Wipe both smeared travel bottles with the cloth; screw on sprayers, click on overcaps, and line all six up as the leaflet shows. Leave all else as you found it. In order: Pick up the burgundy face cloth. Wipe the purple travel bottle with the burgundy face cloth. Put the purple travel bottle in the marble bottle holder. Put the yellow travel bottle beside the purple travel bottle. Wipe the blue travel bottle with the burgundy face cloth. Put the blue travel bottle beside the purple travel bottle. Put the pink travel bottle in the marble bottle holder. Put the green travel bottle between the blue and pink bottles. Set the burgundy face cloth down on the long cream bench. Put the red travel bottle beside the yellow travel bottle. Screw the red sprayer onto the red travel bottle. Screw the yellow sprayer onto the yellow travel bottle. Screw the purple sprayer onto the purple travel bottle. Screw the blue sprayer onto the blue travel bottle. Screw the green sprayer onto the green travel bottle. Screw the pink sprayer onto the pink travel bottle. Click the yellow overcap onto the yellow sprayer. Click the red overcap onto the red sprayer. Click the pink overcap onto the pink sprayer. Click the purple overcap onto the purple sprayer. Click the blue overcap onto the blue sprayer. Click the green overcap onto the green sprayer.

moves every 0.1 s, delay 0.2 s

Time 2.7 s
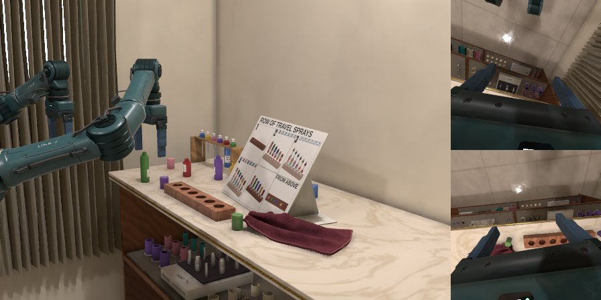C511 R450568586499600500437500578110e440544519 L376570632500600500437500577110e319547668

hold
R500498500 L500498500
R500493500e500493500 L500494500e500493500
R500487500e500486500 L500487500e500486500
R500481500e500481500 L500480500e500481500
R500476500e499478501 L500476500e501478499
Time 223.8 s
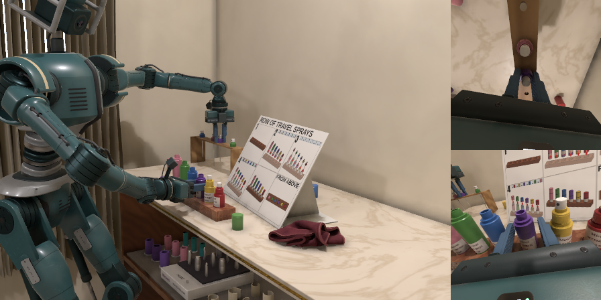C511 R484605643577508564564500423045e419566545 L494593762499600500596500529022e419527766

R500500500500500500460
R500500500500500500466
hold
hold
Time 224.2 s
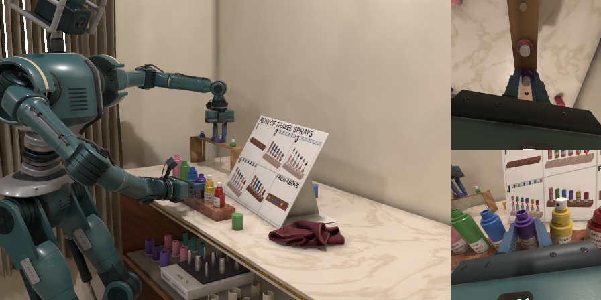C511 R484605643577508564564500423032e419566545 L494593762500600500596500529022e419527766

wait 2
L499482500
L499461500
L499443500500499500500
L499437496499495500500
L498441480499482500500
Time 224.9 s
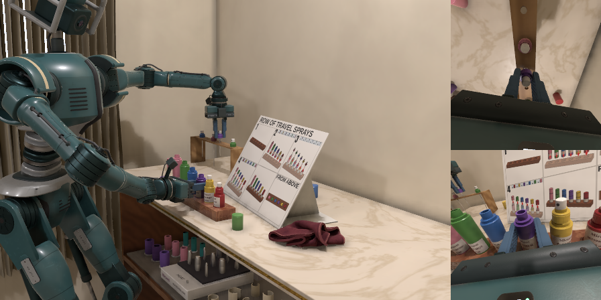C511 R484605643577508564564500423032e419566545 L493585762500600500596500529022e418526766

L496455462499469501500
L494477444500462502500
L493497435499460502500
L492508430498460501500
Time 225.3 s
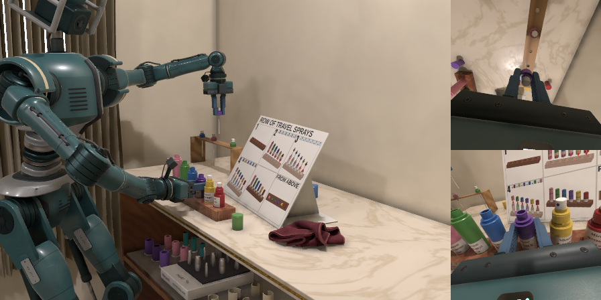C511 R484605643577508564564500423032e419566545 L493562754501600500586500551022e420525766

L492509429498460501500
L492510429498460501500
L493510429498460501500e529492485
L492510429498460501500e534489480
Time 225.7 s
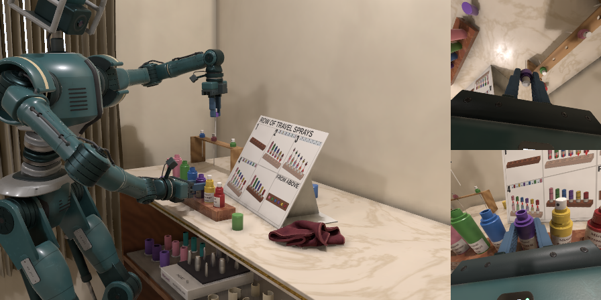C511 R484605643577508564564500423032e419566545 L490563727500600501545499590022e426524763

L492509428499460501500e538488476
L492510429499461501500
L492510430498461501500
L491510429498460501500
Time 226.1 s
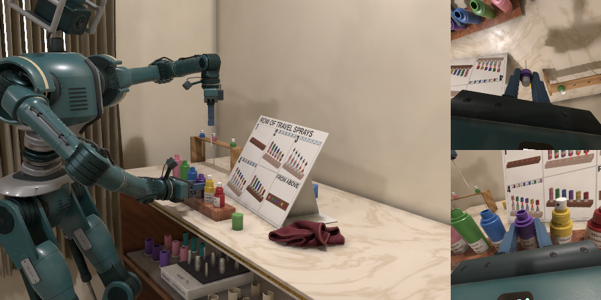C511 R484605643577508564564500423032e419566545 L487566698500600501489499599022e440520756

L491509429498460501500e540492453
L492509429499460501500e538490447
L493509433499462501500
L493508442499467501500
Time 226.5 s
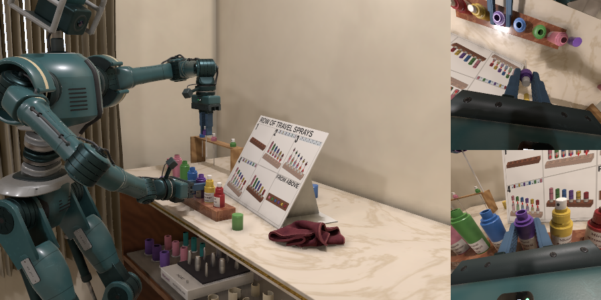C511 R484605643577508564564500423032e419566545 L484570668500600501437500577022e458517739

L494506454499474501500
L497503475499485500500
L499501491
L500500499499499500500
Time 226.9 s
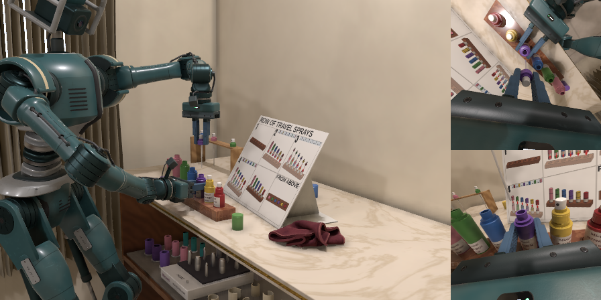C511 R484605643577508564564500423032e419566545 L481573644500600501408500540022e469515718

hold
L500501500
L501506500501500500500
L501511499502500501500
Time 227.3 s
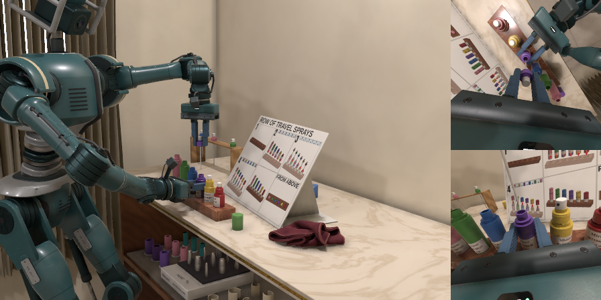C511 R484605643577508564564500423032e419566545 L481574642500600500406500535022e469515717

L501515499
L501517500
L500524500
L500531500
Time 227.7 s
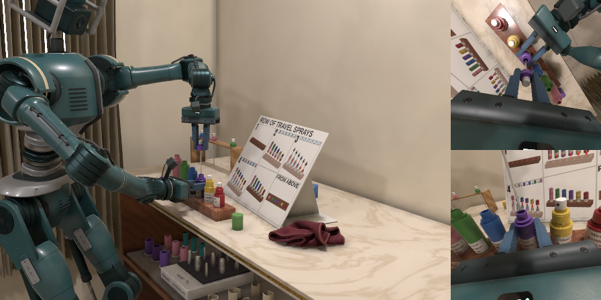C511 R484605643577508564564500423032e419566545 L481577642499600502406499535022e470517715

L500534499e502513496
L500530500e501510498
L500518500
L500507500
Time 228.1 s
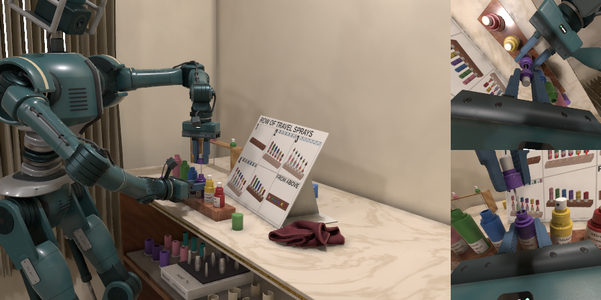C511 R484605643577509564564500423032e419566545 L481589642499600502406498535022e471522714

hold
hold
L500502500
L500504500
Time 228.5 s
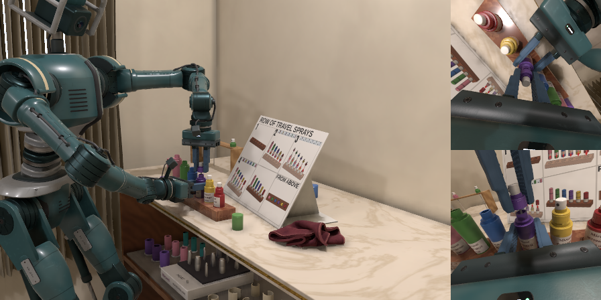C511 R484605643577508564564500423032e419566545 L481594642499600502406499535022e471524714

L500506500
L500507500
L500507500
L500505500500504500500
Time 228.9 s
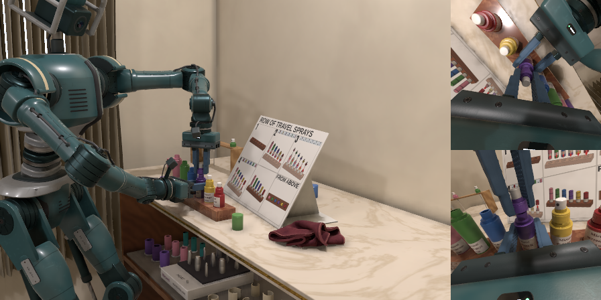C511 R484605643577508564564500423032e419566545 L481596642499600502406499535022e471525714

L500503500500523499500
L500501500500544499500
L500501501500555499500e500497500
L500501501500558498500
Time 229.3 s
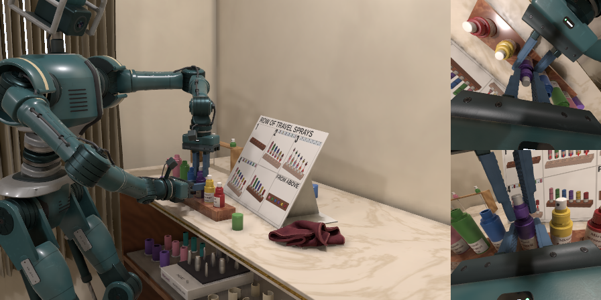C511 R484605643577508564564500423032e419566545 L481598642500600502416499554022e471526713

L500501501500557498500
L500501501500558498500e500499500
L500501501500557499500
L500501501500558499500
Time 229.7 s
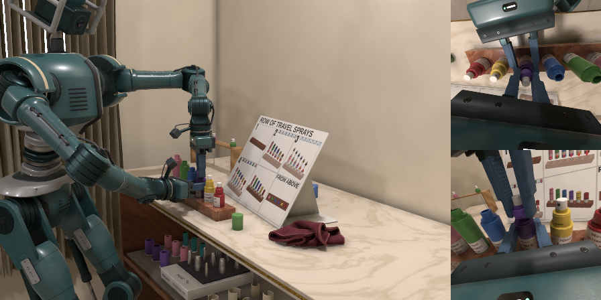C511 R484605643577508564564499423032e419566545 L481598642501600501483499599022e471525714

L500501502500558498500e499497502
L501501502500558498500
L501501502501557498500
L501501502501557499500
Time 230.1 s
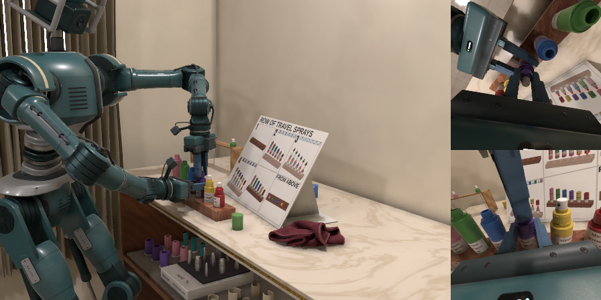C511 R484605643576509564564499423032e419565545 L481598642502600499562499578022e471524715

Re500500499 L501501502501557498500e500498501
L502501502501558498500
L502501502501557498500
L502501502501557498500e500497499
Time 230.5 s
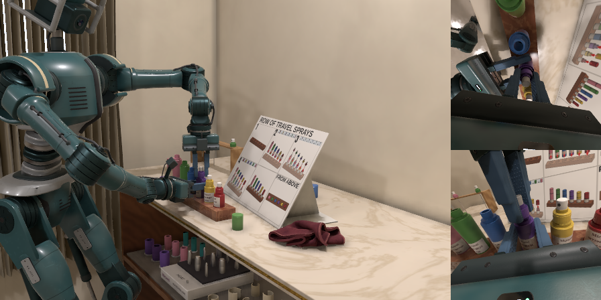C511 R484605643577509564564500423032e419565545 L481598642501600498600499506022e470524715

L502501501500557497500
L503501501500557497500
L503501501500558497500
L503501500500557497500e501498497
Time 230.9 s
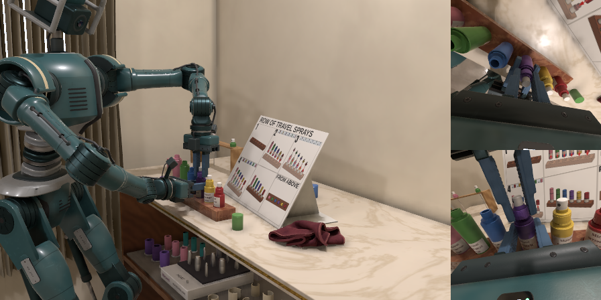C511 R484605643576509564564500423032e420565545 L481598642499600498572499431022e471524715

L503501500500557498500
L502501500499557498500
L502501500499558498500e500499499
L502501500499558498500
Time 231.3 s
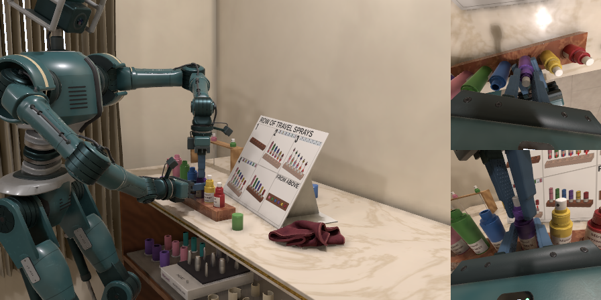C511 R484605643577509564564500423032e419565545 L481598642497600499498499400022e471523714

L501501500500557498500
L501501500500553498500
L501501500500535499500
hold
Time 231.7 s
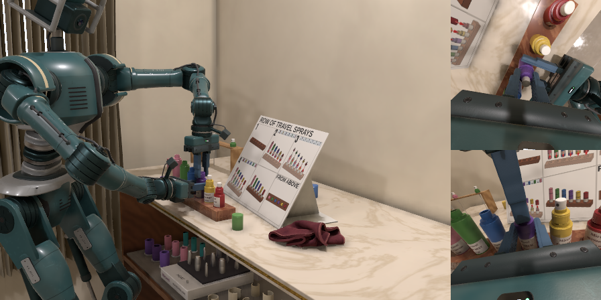C511 R484605643577509564564500423032e419565545 L481598642498600501425499434022e471524713

hold
hold
L501501500500500499514
L501501500500500499509
hold
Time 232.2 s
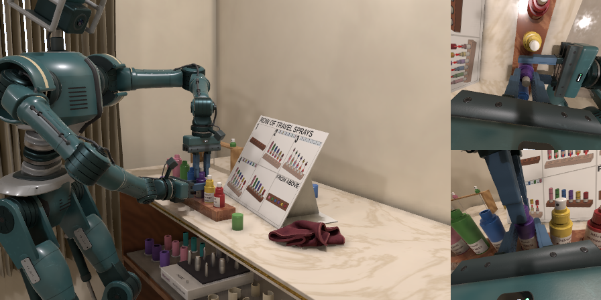C511 R484605643577508564564500423032e419565545 L481598642497600501413498451022e471524713

hold
L500499499500487501500e500496499
L500499500500465501500
L501500500500448501500
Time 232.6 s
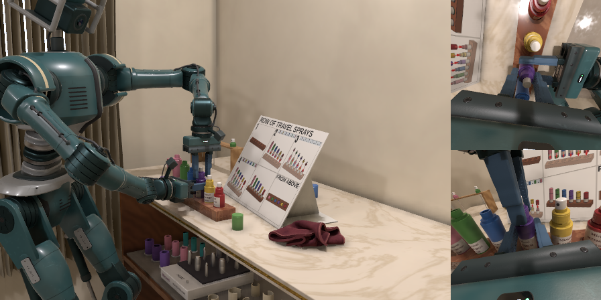C511 R484605643577508564564500423032e419565545 L482599642498600501413499451031e471524713

L501500501500442501500e499500503
L500500501500442501500
L500500501500442501500
L500500500500442501500e499499504
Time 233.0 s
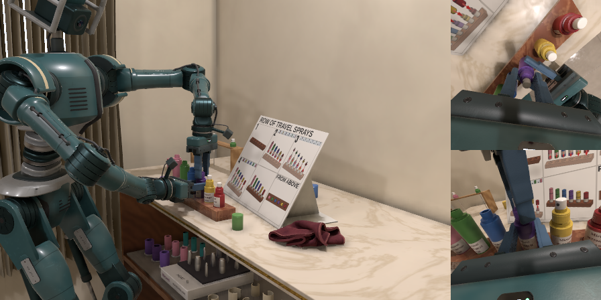C511 R484605643577508564564500423032e419566545 L482599642498600500459499409031e471524714

L500500500500442501500
L500500500500442501500
L500500501500442501500e500500501
L500500501500442501500
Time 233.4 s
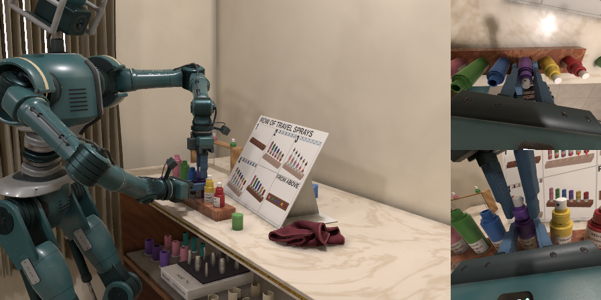C511 R484605643577508564564500423032e419566545 L482598642499600498541499409031e471524715

L499500500500442501500
L499501501500442501500e499501501
L500499500500441501500
L499499500500441502500
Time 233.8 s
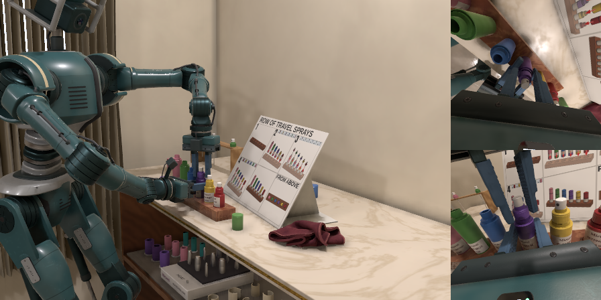C511 R484605643577508564564500423032e419565545 L482599642501600498595499469031e471524715

L499499499499441501500e501500497
L499501500500442501500
L499501500500443501500
L500501500500442501500e500500497
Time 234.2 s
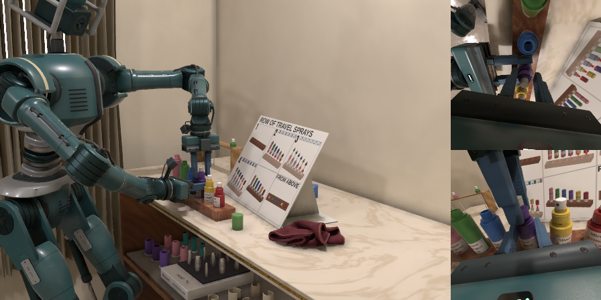C511 R484605643577508564564500423032e419565545 L482598642502600499585499552031e471524715

L500500499500442501500
L500500499500441501500
L500500500499442501500e500502500
L500500500499442501500
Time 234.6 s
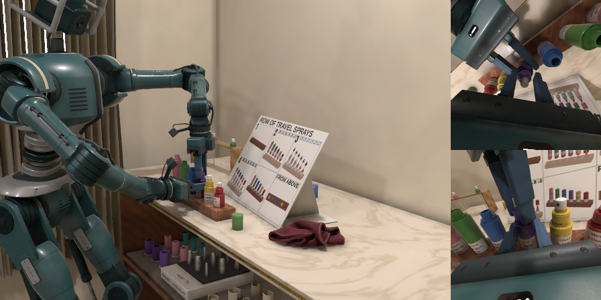C511 R484605643577508564564500423032e419566545 L481599642502600501519498598031e471525714

L500499499500442501500
L500500499500454501469e501500500
L500500500500477501500
hold
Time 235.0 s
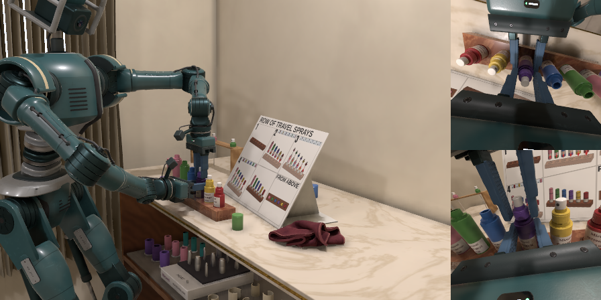C511 R484605643577508564564500423032e419565545 L481598642501600502439499579031e471526713

L500500500500499500500
hold
hold
L500500500500513500500
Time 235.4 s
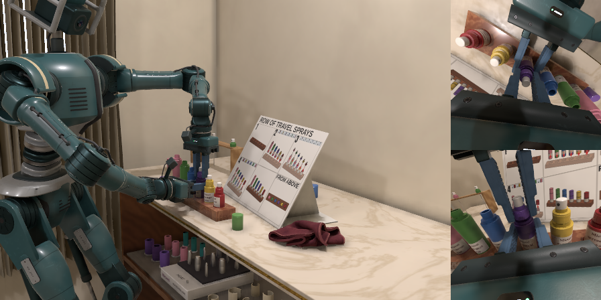C511 R484605643576509564564500423032e419565545 L481598642500600502424498565022e471526713

L500500500500535499500
L500500501500552499500
L500500501500557499500e499496501
L500501501500558499500
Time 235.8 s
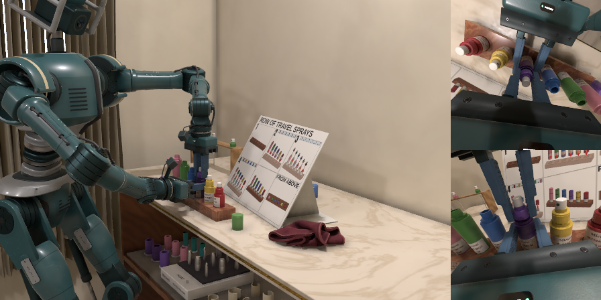C511 R484605643577508564564500423032e419565545 L481598642501600502441499580022e471526713

L500500501500558498500
L500501502500559498500e499498502
L500501502501558498500
L501501502501559498500
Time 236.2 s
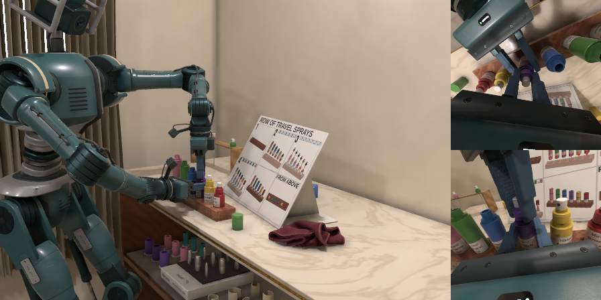C511 R484605643577508564564499423032e419565545 L481599642502600500520499598022e471525714

L501501502501558498500e499498503
L501501502501558498500
L502501501501558498500
L502501501501559498500e500498500
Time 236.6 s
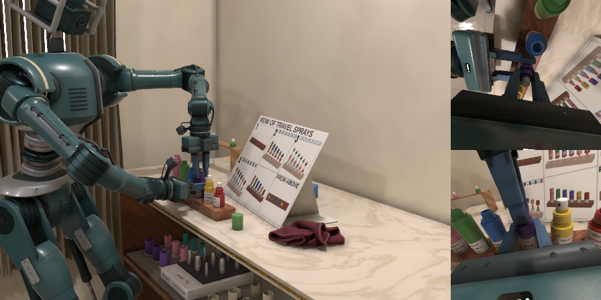C511 R484605643576508564564500423032e419566545 L481599642502600498586500551022e471525715

L502501501500558498500
L502501501500559497500
L503501501500558497500e500498500
L503501501500558497500
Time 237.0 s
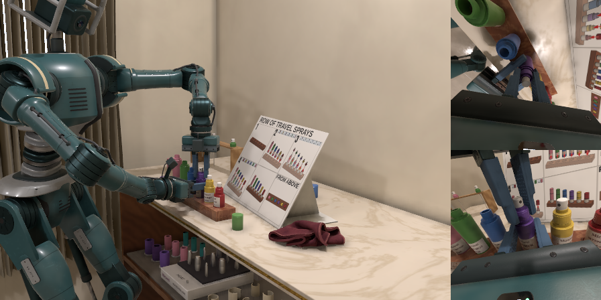C511 R484605643576509564564499423032e420565545 L481599642499600498595500469022e471524715

L503501501500557497500
L502501501500558497500e500499500
L502501500499558498500
L502501500499559498500
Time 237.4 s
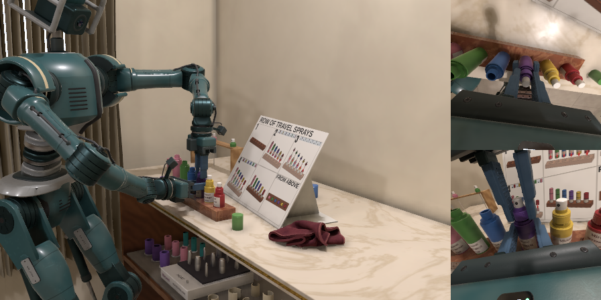C511 R484605643577509564564499423032e420565545 L481599642498600498540499408022e471524714

L502502500499559498500e500498499
L500502499500559498500
L500502500500559499500
L500500500500546499500
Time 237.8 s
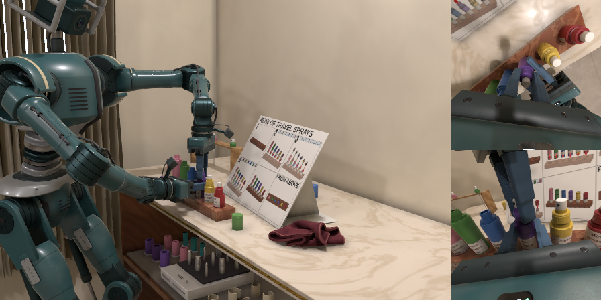C511 R484605643577508563563500423032e420566545 L482599642498600499459498409023e471524714

L500498500500525500500
R499500501500499500515 L500497500500508500515
R499500501500499500514 L500497500500502500511
hold
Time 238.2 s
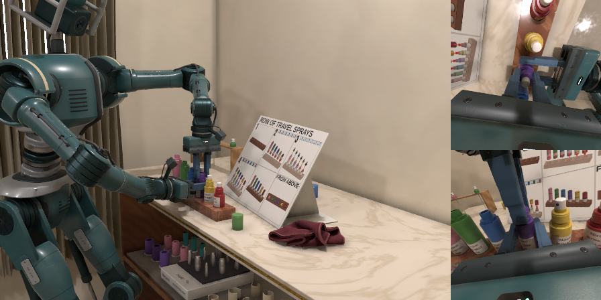C511 R484605643577508563563500422031e419566545 L482599642498600501414499450023e471524713

hold
hold
hold
R489500491 L501482506500496500500e497487508
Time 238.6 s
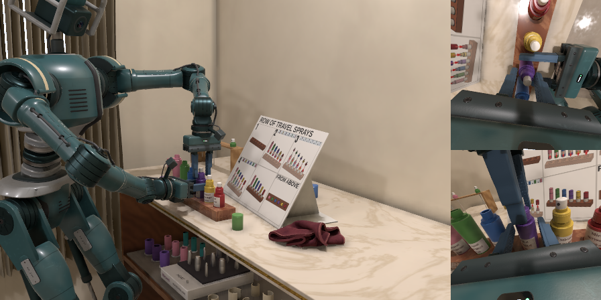C511 R484605643577509563564500423045e419566545 L482598642498600501413499451034e471524713

R477499484 L502466515500490500510
R470498493e489498487 L505463534500479500500
R471496511 L507472553501468500500
R476494523 L511483565501462500500
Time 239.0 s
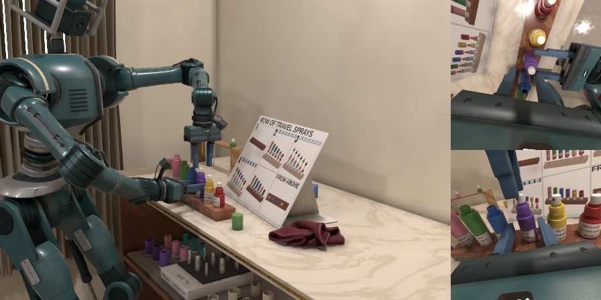C511 R478605639577509563564500423045e417566541 L482589646498600501418499443043e470519716

R481495525 L511493567500462500500
R489497517 L511496569501461500500
L509497569501462500500
L508497569501461500500e459506539
